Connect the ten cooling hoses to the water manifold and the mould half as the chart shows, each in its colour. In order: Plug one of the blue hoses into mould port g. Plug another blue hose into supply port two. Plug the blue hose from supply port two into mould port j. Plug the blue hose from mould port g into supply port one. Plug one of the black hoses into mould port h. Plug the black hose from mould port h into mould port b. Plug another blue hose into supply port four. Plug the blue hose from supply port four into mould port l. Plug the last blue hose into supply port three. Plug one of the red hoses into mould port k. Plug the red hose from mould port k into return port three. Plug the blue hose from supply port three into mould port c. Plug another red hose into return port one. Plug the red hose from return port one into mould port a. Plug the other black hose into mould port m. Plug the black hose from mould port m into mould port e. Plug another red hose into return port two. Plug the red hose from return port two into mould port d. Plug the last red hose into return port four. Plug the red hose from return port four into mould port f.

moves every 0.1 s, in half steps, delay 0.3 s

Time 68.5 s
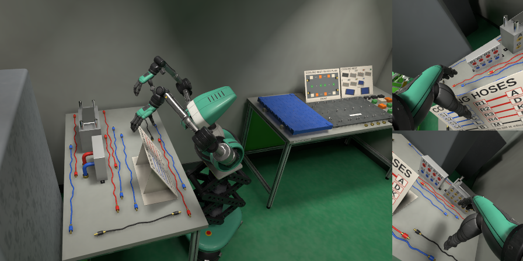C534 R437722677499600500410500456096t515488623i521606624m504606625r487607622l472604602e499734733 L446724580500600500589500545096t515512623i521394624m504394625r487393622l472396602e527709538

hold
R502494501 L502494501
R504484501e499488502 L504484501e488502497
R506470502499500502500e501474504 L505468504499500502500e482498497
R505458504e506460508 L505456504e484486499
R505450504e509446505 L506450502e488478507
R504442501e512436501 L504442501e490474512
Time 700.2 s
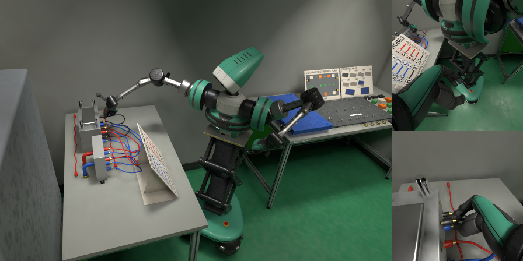C534 R363779688451587497517513598001t510536623i525553626m508553627r490542556l478542551e454702691 L609739555535591522569491428029t515475624i524431625m507432625r490460566l479461560e662666577

R489502496
R490502494
R490502492
hold
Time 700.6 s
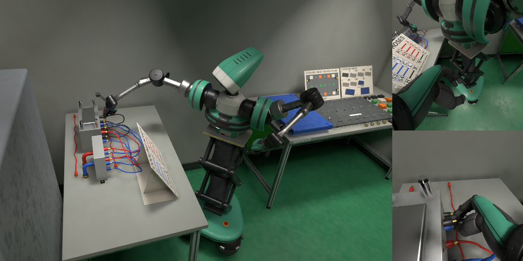C534 R362779688451587496517514598001t509536624i524552626m506552627r490543556l478542551e454702691 L609739554535591522569491428029t515475624i524431625m507432625r490460566l479461560e662666577

R490502494
hold
R491502494
R497502497
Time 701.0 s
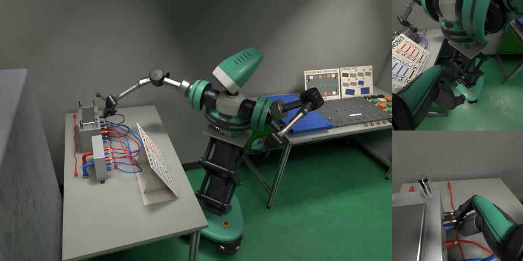C534 R362779688451587497517514598001t509536624i524552626m506552627r490543556l478542551e454702691 L609739554535591522569491428029t515475624i524431625m507432625r490460566l479461560e662666577

R504502501
R507502505
R511502504
hold
R509500504
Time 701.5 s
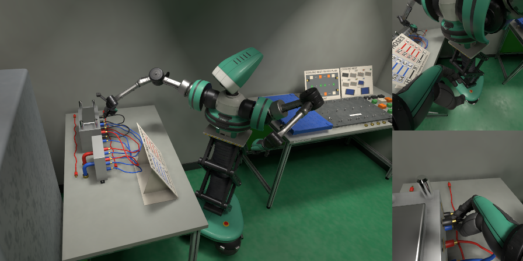C534 R362779688450587496517514598001t510535624i525552626m506552627r490543556l478542551e454699691 L608739554535591522569491428029t515475624i524431625m507432625r490460566l479461560e662666577

hold
hold
hold
Rt505510497i498497499m500497497r500499502l500499501
Rt505499499i501509501m500508498r500498506l501498505
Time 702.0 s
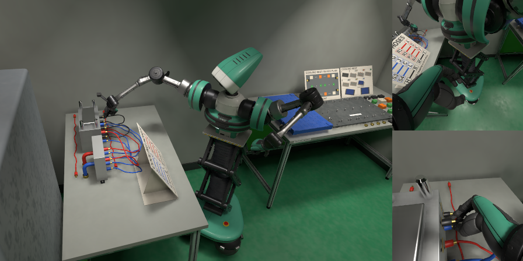C534 R363779688450586496516514598001t511534624i525551626m506551627r490543556l478542551e455698692 L608739554535591522569491428029t515475624i524431625m507432625r490460566l479461560e662666577

Rt504492500i500515500m500516498l501498507
Rt502491500i500516499m500516499l501498506
Rt501492500i499511499r500500502l500499504
Rt500497500m500504500r500500502l500500502
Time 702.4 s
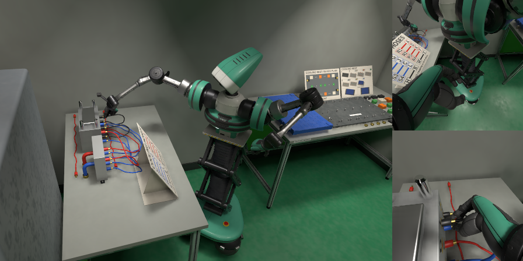C534 R364779689451587496517514598012t514531624i525558626m506559625r490541561l479540555e455698692 L608739554535591522569491428029t515475624i524431625m507432625r490460566l479461560e662666577

Ri500501500r500500502
R500498500m500499500r500500502
R506482500r500500502
R517462500r500500502
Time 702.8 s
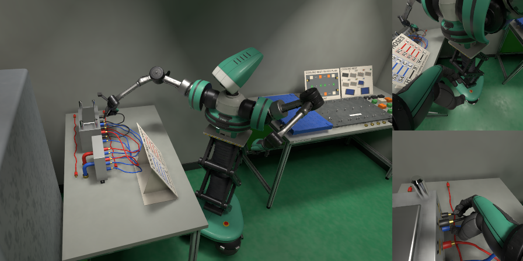C534 R364779689450587496517514598029t515525624i524569625m506569625r490541563l478539559e455698692 L608739554535591522569491428029t515475624i524431625m507432625r490460566l479461560e662666577

R532438495
R546420486
R555410475
R563408467
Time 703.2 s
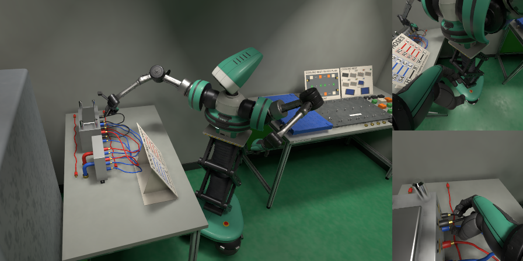C534 R367772688450587496517514598028t515525624i524569625m506568625r490540566l479539559e457690692 L608739554535591522569491428029t515475624i524431625m507432625r490460566l479461560e662666577

R564408463
R565410461
R569416456e552452516
R577424453e545476533
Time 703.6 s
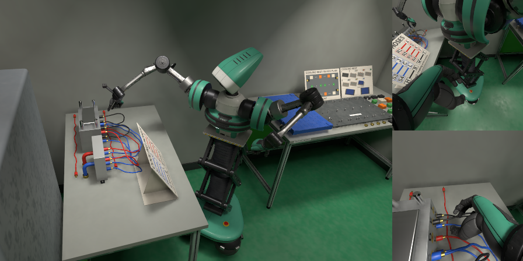C534 R378756683450586496517514598028t515525624i524569625m506568625r490540566l479539559e467674693 L608739554535591522569491428029t515475624i524431625m507432625r490460566l479461560e662666577

R583436449e535498546
R589448445e525510546
R595464441e516510535
R597478440e514500519
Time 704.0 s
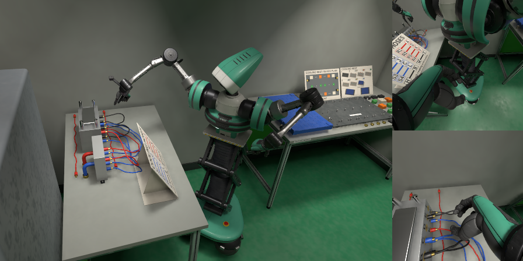C534 R393739674450587496517514598028t515525624i524569625m506568625r490540566l479539559e477667699 L608739554535591522569491428029t515475624i524431625m507432625r490460566l479461560e662666577

R600490439
R600500439
R602506439
R602510439
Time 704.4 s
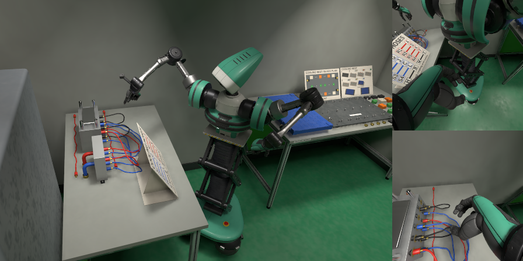C534 R412733663450587496517514598028t515525624i524569625m506568625r490540566l479539559e480667703 L608739554535591522569491428029t515475624i524431625m507432625r490460566l479461560e662666577

R602510439
R600512439
R600510439498500499500
R602510439e475490443
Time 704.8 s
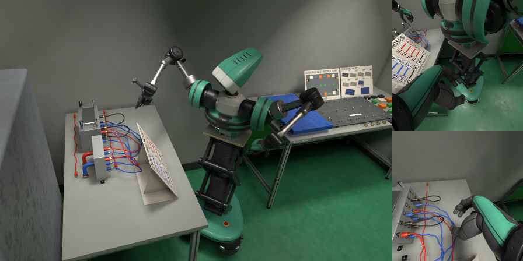C534 R433734650450586496517514598028t515525624i524569625m506568625r490540566l479539559e478666700 L608739554535591522569491428029t515475624i524431625m507432625r490460566l479461560e662666577

R602510439e481478428
R602510439e491470415
R601510437e498470407
R597510440e492486406
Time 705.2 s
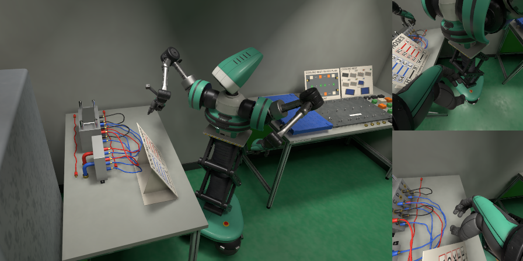C534 R453736638450586496517514598028t515525624i524569625m506568625r490540566l479539559e473664688 L608739554535591522569491428029t515475624i524431625m507432625r490460566l479461560e662666577

R582508451e484502421
R560506463e484508442
R532504480e489508468
hold
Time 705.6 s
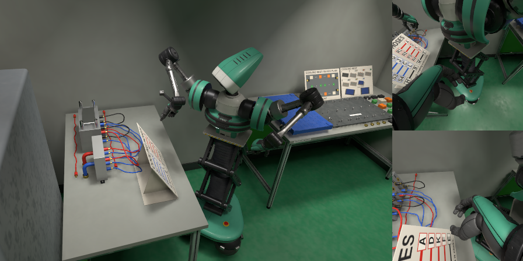C534 R474738625449586497517514598028t515525624i524569625m506568625r490540566l479539559e472659669 L608739554535591522569491428029t515475624i524431625m507432625r490460566l479461560e662666577

hold
hold
B500500499
B499498493
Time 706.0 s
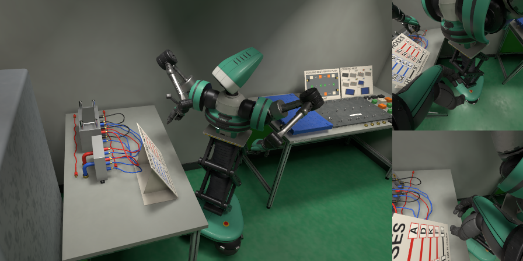C534 R479739622450587496517514598028t515525624i524569625m506568625r490540566l479539559e471660665 L608739554535591522569491428029t515475624i524431625m507432625r490460566l479461560e662666577

B498496483
R499500502 B496493470
B494491457
B492488445
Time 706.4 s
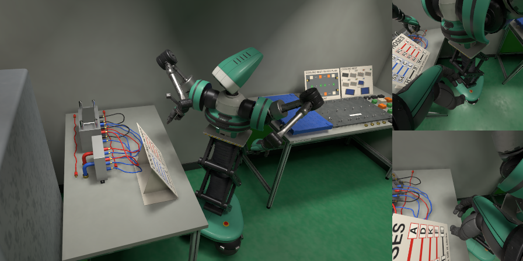C534 R479739623450587497518514597028t515525624i524569625m506568625r490540566l479539559e470660668 L607739554535591521568491427029t515475624i524431625m507432625r490460566l479461560e660666576

B491486436
B490485428
B490484423
B489483420
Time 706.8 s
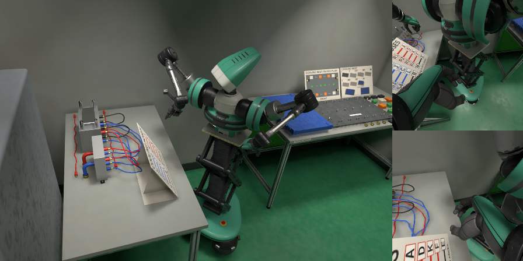C534 R475739640450587503531514594028t515525624i524569625m506568625r490540566l479539559e473660688 L592739555538591517557491419029t515475624i524431625m507432625r490460566l479461560e646666569

B489483420
B489484422
B490485426
B490485432
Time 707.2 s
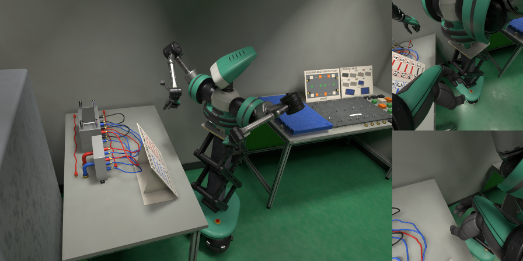C534 R472739669452587514551514585028t515525624i524569625m506568625r490540566l479539559e481660716 L568739560540591508538491408029t515475624i524431625m507432625r490460566l479461560e624666561

B492487441
B494490452
B495493464
B497495476
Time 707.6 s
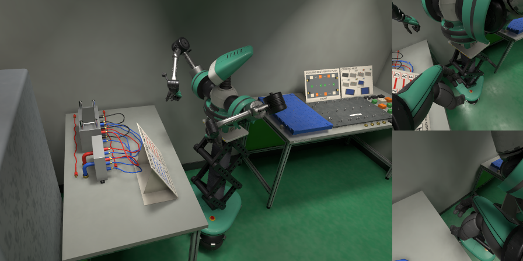C534 R476739696456587523567514573028t515525624i524569625m506568625r490540566l479539559e494660739 L548739569541591499518491402029t515475624i524431625m507432625r490460566l479461560e603666559

B499497489
B501498491
B503496484
B505494471
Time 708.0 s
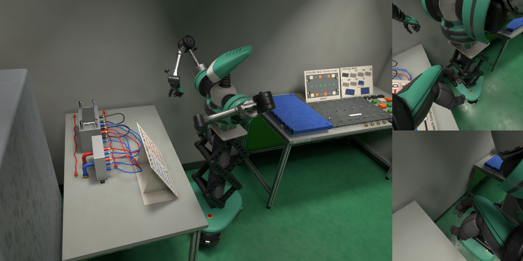C534 R480739707459587527574515566028t515525624i524569625m506568625r490540566l479539559e500660747 L539739575541591495509491401029t515475624i524431625m507432625r490460566l479461560e595666559

B507491459
B509489447
B510486437
B511484429
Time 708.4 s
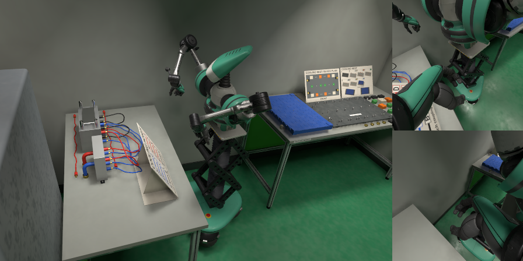C534 R481739715461587531578514560028t515525624i524569625m506568625r490540566l479539559e504660753 L530739578540591493501491400029t515475624i524431625m507432625r490460566l479461560e584666559

B512483424
B513483421
B512482419
B512482419
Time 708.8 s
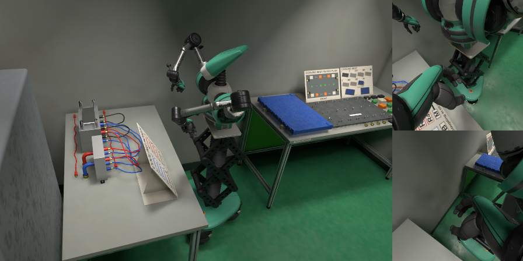C534 R484739732466587537587514546028t515525624i524569625m506568625r490540566l479539559e515660768 L510739589539591486485491402029t515475624i524431625m507432625r490460566l479461560e556666562

B512483423
B512485428
B511486435
B509488444
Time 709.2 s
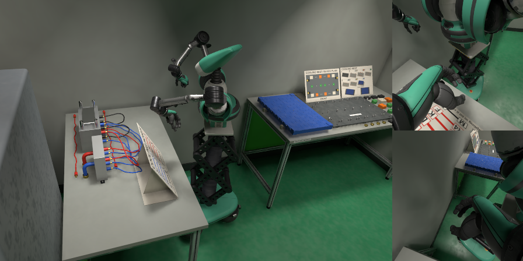C534 R494739755476587543596514525028t515525624i524569625m506568625r490540566l479539559e532660782 L486739610534591477463491408029t515475624i524431625m507432625r490460566l479461560e525666572

B507490455
B505493467
B503496480
B502499491
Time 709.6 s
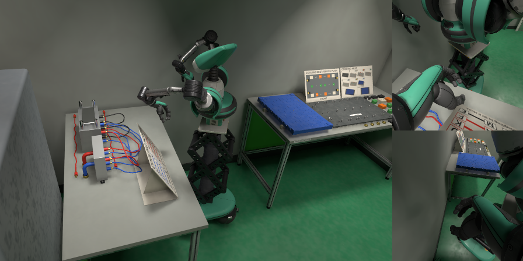C534 R505739771484587547599514506028t515525624i524569625m506568625r490540566l479539559e546660790 L470739630529591471446491417029t515475624i524431625m507432625r490460566l479461560e505666583

B503500491
B507501481
B511501468
B515502456
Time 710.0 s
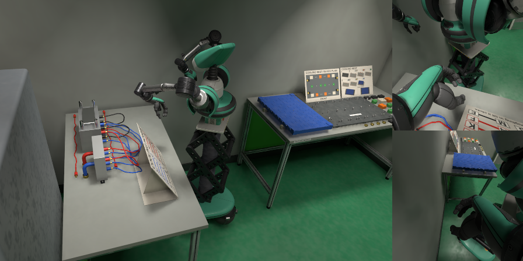C534 R509739774486587547599514503028t515525624i524569625m506568625r490540566l479539559e550660791 L468739634528591470442491419029t515475624i524431625m507432625r490460566l479461560e499666586

B518502445
B522502435
B524501428
B526502423
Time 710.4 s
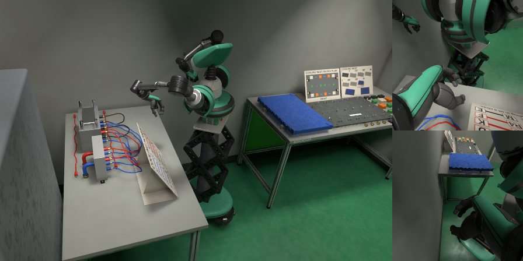C534 R514739779492587549598514490028t515525624i524569625m506568625r490540566l479539559e556660791 L456739646524591467433491426029t515475624i524431625m507432625r490460566l479461560e482666594

B526502420
B527502419
B527502420
B526502424
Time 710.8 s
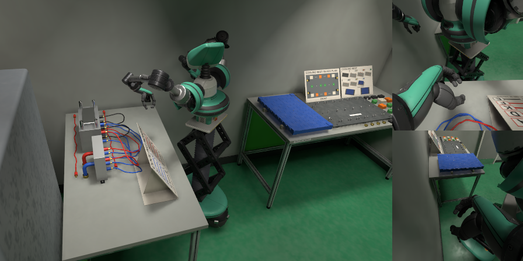C534 R523739786501587550595514472028t515525624i524569625m506568625r490540566l479539559e569660789 L441739666518591463420491440029t515475624i524431625m507432625r490460566l479461560e454666613

B523502429
B521501437
B518502447
B514501459
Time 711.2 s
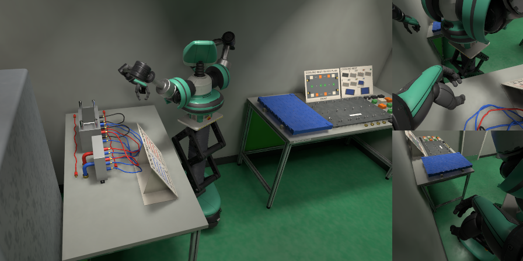C534 R535739792513587548586514452028t515525624i524569625m506568625r490540566l479539559e581660785 L428739693509591460409491459029t515475624i524431625m507432625r490460566l479461560e430666638

B509501471
B505500484
hold
hold
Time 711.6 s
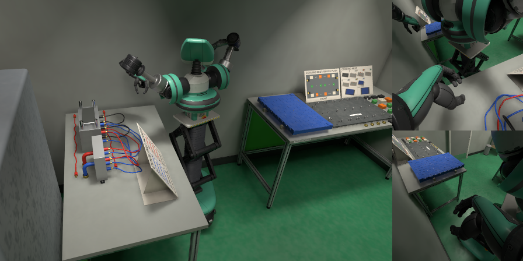C534 R544739795519587546579514440028t515525624i524569625m506568625r490540566l479539559e587660782 L424739712503591459404491473029t515475624i524431625m507432625r490460566l479461560e419666655

hold
hold
hold
E501500
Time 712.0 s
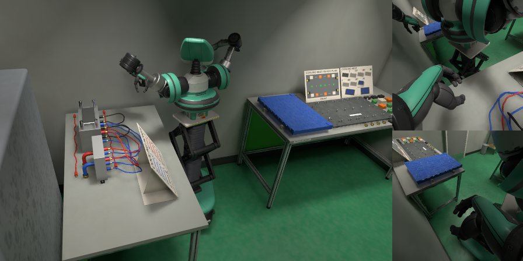C534 R545739794520587545577514438028t515525624i524569625m506568625r490540566l479539559e587660781 L424739714502591459404491475029t515475624i524431625m507432625r490460566l479461560e418666656

E512500
E534500
E563500
E593500
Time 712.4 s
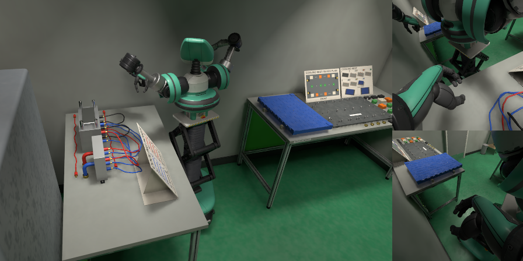C534 R545739794520587545577514438028t515525624i524569625m506568625r490540566l479539559e587660781 L424739714502591459404491475029t515475624i524431625m507432625r490460566l479461560e418666656

E621500
E644500
E661500
E671500
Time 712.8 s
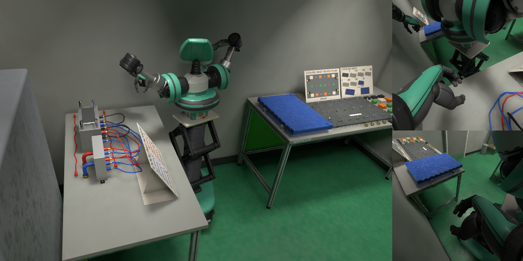C534 R545739794520587545577514438028t515525624i524569625m506568625r490540566l479539559e587660781 L424739714502591459404491474029t515475624i524431625m507432625r490460566l479461560e418666656

E673500
E669500
E657500
E639500
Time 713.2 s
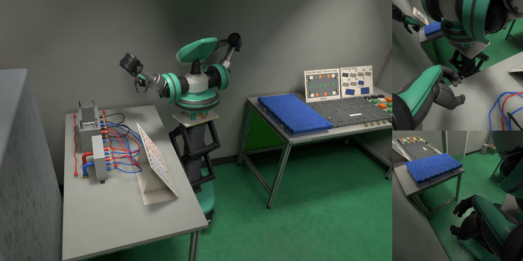C534 R545739794520587545577514438028t515525624i524569625m506568625r490540566l479539559e587660781 L424739714502591459404491474029t515475624i524431625m507432625r490460566l479461560e418666656

E615500
E585500
E553500
hold
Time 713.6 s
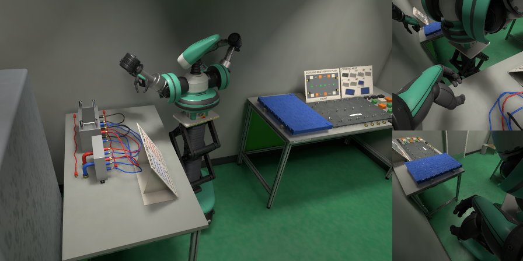C534 R545739794520587545577514438028t515525624i524569625m506568625r490540566l479539559e587660781 L424739714502591459404491474029t515475624i524431625m507432625r490460566l479461560e418666656

hold
hold
hold
hold
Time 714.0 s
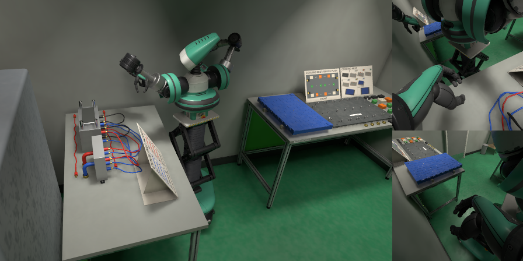C534 R545739794520587545577514438028t515525624i524569625m506568625r490540566l479539559e587660781 L424739714502591459404491474029t515475624i524431625m507432625r490460566l479461560e418666656

hold
L494506503500510500500
L485512504500520502500
L477518507500530502500
L470520510502536502500
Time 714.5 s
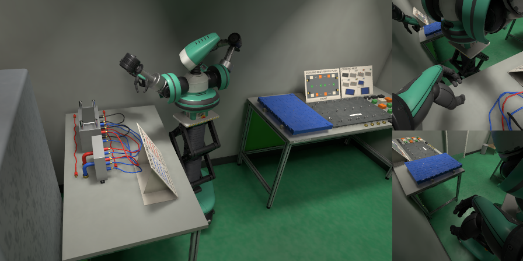C534 R545739794520587545577514438028t515525624i524569625m506568625r490540566l479539559e587660781 L424740714501591459403491477029t515475624i524431625m507432625r490460566l479461560e418666657

L468522510502540502500
L469522508501540504500
L469520508501542504500e485510534
L468518510502542502500e478522525
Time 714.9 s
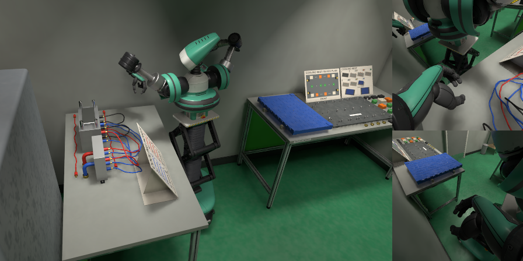C534 R545739794520587545578514438028t515525624i524569625m506568625r490540566l479539559e587660781 L417744716489591461401490504029t515475624i524431625m507432625r490460566l479461560e415667664

L466518510502540502500e481522522
L466516510502540502500e489512523
L466514510501540504500
L466512512504540503500
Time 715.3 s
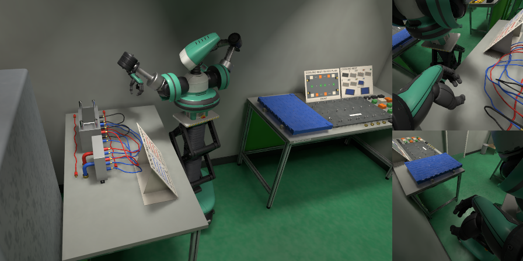C534 R545739794520587545578514438028t515525624i524569625m506568625r490540566l479539559e587661781 L410748718478592466405488530029t515475624i524431625m507432625r490460566l479461560e411670670

L464512509504540503500
L464512509502540502500
L464512509502540502500
L464512509502540502500
